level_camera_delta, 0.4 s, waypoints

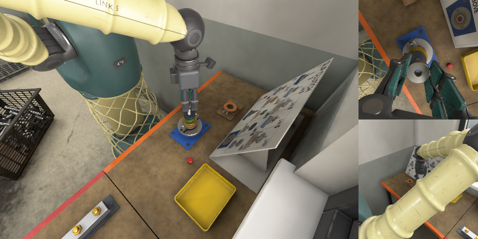R 4 403 390, 1 100 1, 10 1 -100, 36. Base. Camera 588, -6 79 61, 100 7 0

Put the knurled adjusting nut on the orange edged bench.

R492499470499550501464
